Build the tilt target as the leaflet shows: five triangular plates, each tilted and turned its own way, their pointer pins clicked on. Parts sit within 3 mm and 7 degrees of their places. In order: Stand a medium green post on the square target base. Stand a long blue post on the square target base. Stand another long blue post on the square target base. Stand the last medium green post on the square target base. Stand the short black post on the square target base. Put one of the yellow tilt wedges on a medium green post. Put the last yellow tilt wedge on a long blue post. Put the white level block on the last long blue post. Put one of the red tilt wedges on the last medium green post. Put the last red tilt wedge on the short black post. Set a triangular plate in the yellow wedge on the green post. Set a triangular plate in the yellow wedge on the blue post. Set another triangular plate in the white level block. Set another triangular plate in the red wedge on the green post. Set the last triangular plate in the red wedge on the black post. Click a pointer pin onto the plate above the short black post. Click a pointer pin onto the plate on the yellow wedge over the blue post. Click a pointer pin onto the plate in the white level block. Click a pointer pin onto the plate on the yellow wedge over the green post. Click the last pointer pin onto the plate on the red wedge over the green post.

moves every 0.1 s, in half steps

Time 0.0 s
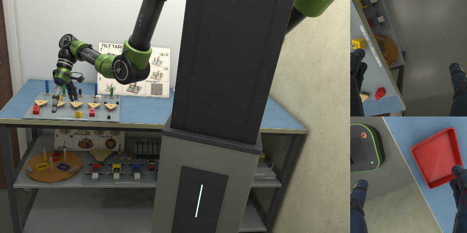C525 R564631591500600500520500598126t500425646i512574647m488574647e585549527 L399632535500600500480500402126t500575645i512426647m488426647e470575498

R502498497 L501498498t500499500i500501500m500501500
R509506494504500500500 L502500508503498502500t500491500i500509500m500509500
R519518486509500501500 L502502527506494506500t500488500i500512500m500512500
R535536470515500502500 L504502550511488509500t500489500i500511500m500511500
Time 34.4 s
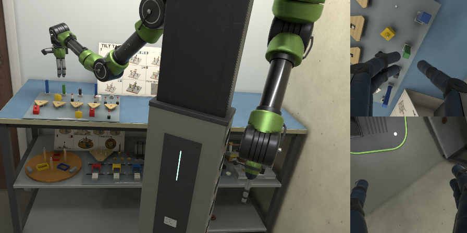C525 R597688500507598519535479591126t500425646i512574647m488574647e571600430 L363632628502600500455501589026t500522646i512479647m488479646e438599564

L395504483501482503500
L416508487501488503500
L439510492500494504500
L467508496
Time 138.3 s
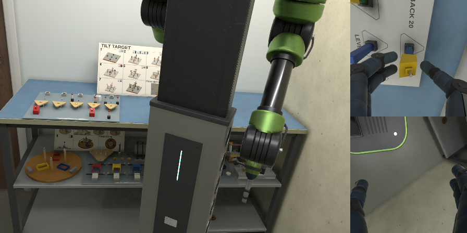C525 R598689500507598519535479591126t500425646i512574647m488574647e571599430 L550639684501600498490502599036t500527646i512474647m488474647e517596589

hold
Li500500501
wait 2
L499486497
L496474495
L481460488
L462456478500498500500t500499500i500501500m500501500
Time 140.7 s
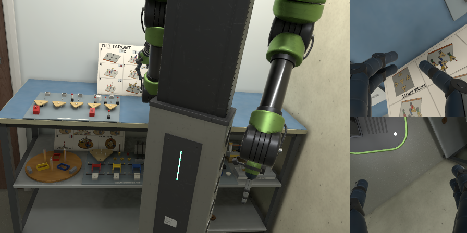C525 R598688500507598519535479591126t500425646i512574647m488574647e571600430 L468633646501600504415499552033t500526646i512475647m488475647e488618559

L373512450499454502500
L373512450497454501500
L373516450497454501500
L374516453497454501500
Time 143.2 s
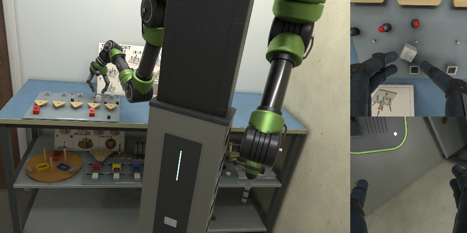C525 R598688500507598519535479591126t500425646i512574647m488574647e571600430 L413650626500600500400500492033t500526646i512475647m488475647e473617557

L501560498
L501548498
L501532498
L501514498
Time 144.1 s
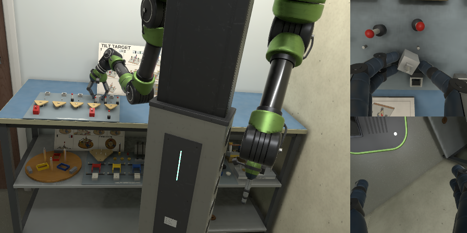C525 R597688500507598519535479591126t500425646i512574647m488574647e571600430 L413658626500600500400500492027t500522646i512478647m488478647e474618555

Lt500494500i500506500m500505500
Lt500494500i500506500m500505500
Lt500494500i500506500m500505500
Lt500500499i500501499m500505500
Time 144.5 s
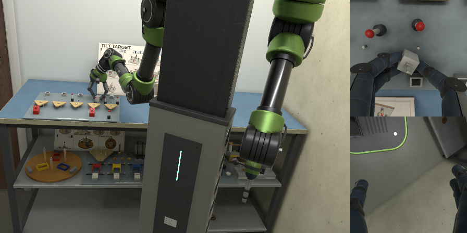C525 R598688500507598519535479591126t500425646i512574647m488574647e571600430 L413658626500600500400500492018t500518646i512482648m488483647e474618555

Lm500505500
Lm500505500
Lm500505500
Lm500506500
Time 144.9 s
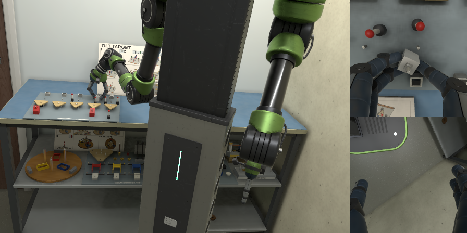C525 R597688500507598519535479591126t500425646i512574647m488574647e571600430 L413658626500600500400500492018t500519645i512482647m488488647e474618555

Lt500500501m500506500
Lm500506499
Lt500498499i500502499m500501499
Lt500494498i500504499m500503498
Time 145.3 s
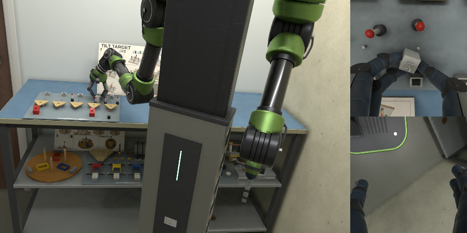C525 R598688500507598519535479591126t500425646i512574647m488574647e571600430 L413658626500600500400500492015t500520646i512482647m488493647e474618555

Lt500491496i500506498m500504497
Li500507498m500505497
Li500508498
Lt500494498m500503499
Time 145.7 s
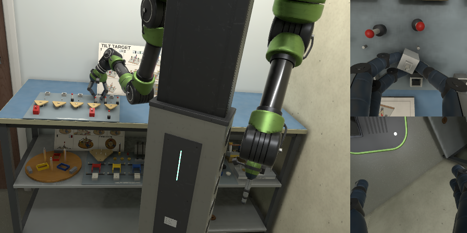C525 R597688500507598519535479591126t500425646i512574647m488574647e571600430 L413658626500600500400500492011t500517644i512482646m488495645e474618555

Li500509497
Lt500495499
hold
hold
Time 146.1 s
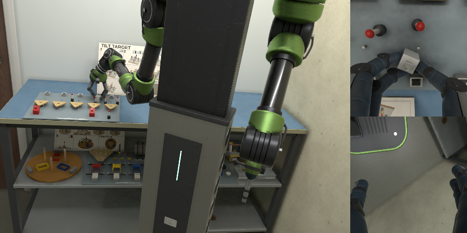C525 R597688500507598519535479591126t500425646i512574647m488574647e571600430 L413658626500600500400500492011t500517645i512482646m488495645e474618555

L501488498
L506476499500502500500
L522460500
L543450504497504501500t500494498i500509497m500501500
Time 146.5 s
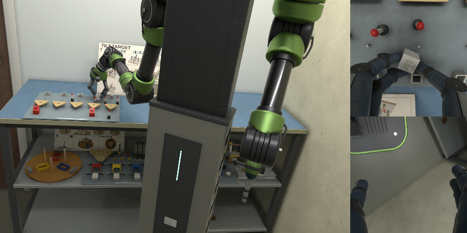C525 R597688500507598519535479591126t500425646i512574647m488574647e571600430 L414655626500600500400500493011t500517645i512482646m488495645e474618555

L574444507496508500500
L598444510496514500500t500493498m500502500
L615448514496520500500i500510496
L620454517496526500500t500492497i500511496m500503499
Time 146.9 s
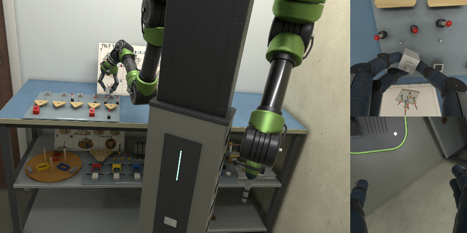C525 R597688500508598519535479591126t500425646i512574647m488574647e571600430 L426646627500600498400500498011t500517645i512482646m488495645e479619555

L623458519496530500500t500491496i500512495m500504498
L624462522496532500500i500512496
L624464522496532500500t500490497
L624466525496532500500t500491497m500503499
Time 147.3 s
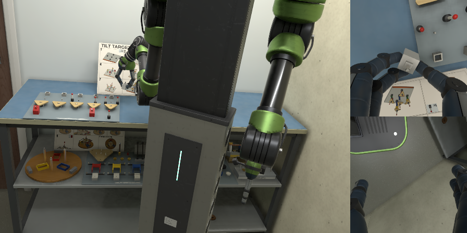C525 R598688500507598519535479591126t500425646i512574647m488574647e571600430 L450639632498600495402499518010t500517644i512482646m488496645e485619555

L624468525497530498500
L626470526498530499500
L625472527498530499500
L625474527498532499500t500493498m500502500
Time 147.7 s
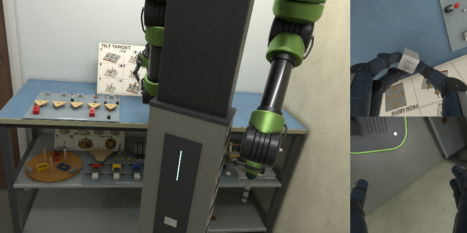C525 R598688500507598519535479591126t500425646i512574647m488574647e571600430 L472633637497600494407499536010t500517645i512482646m488496645e490618558

L624476529498532499500t500491497m500503499
L624478529501532498500i500513495
L624480529501530498500t500494498i500510497m500500499
L624482529501530498500t500493498i500511496m500501500
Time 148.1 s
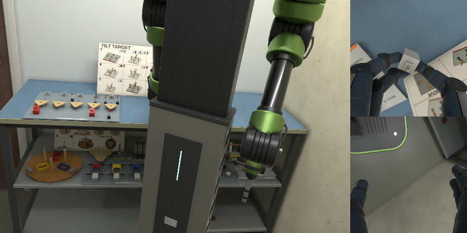C525 R598688500507598519535479591126t500425646i512574647m488574647e571600430 L494630643496600494416499554010t500517645i512483646m488496645e497616563

L623482531501530498500t500494498m500500501
L623484534502532497500m500501500
L623486534502532497500
L623488534502532497500
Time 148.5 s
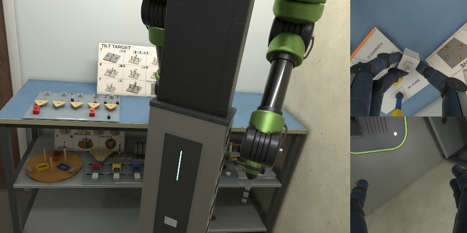C525 R598689500507598519535479591126t500425646i512574647m488574647e571600430 L516627649495600496427500569011t500517645i512483646m488496646e505613568

L622490535503532495500t500492497i500512496m500502499
L622492535503532495500t500491497m500503499
L621496537503530495500i500513495
L620500539503528495500t500490497
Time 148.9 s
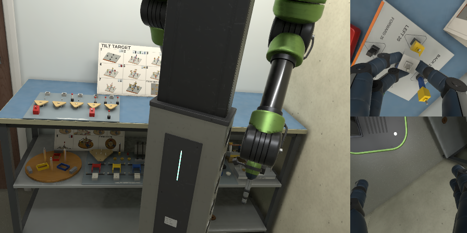C525 R598689500507598519535479591126t500425646i512574647m488574647e571600430 L538626656497600497442500581010t500517645i512483646m488496646e514608574

L611504538503524495500i500514495
L597510534503518495500
L574518526503510495500
L548524518503506495500
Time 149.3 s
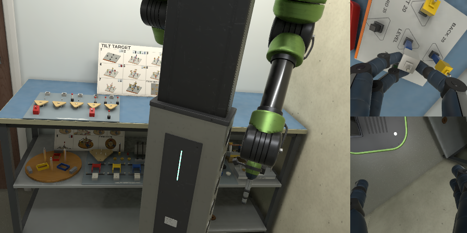C525 R598689500507598519535479591126t500425646i512574647m488574647e571600430 L556628663498600499452500588010t500517645i512483646m488496646e522602579

L525518509
Lt500492497i500512495m500501499
Lt500494498i500511496m500500499
hold
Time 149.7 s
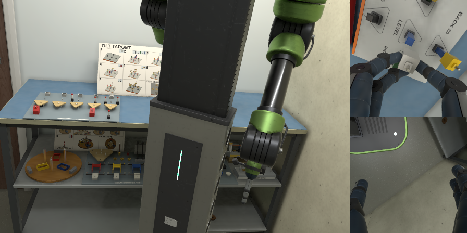C525 R598689500507598519535479591126t500425646i512574647m488574647e571599430 L559630664500600500453500588010t500517645i512483646m488496645e523601579

hold
Lm500500501
hold
L496500500
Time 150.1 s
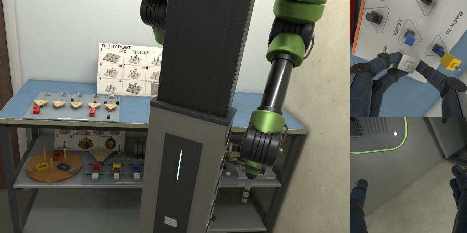C525 R598689500507598519535479591126t500425646i512574647m488574647e571600430 L559630664500600500453500588011t500517645i512483646m488495646e523601579

L494500498
hold
hold
hold
L493500496
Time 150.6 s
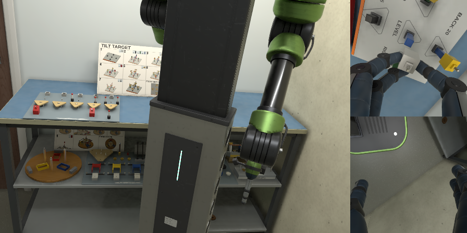C525 R598689500507598519535479591126t500425646i512574647m488574647e571600430 L558630664500600500453500588011t500517645i512483646m488496646e523601579

L487504491498502499500
L480510487497504498500
L475514487498508496500
L480514490
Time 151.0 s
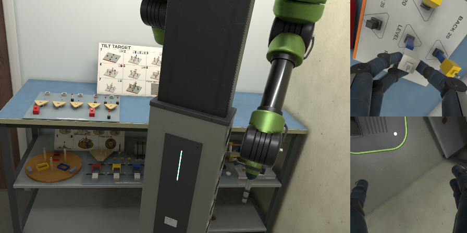C525 R598689500507598519535479591126t500425646i512574647m488574647e571600430 L556632662501600499455502589011t500517645i512483646m488496646e520603577

L488512492498504499500
L496508495498502499500
hold
hold
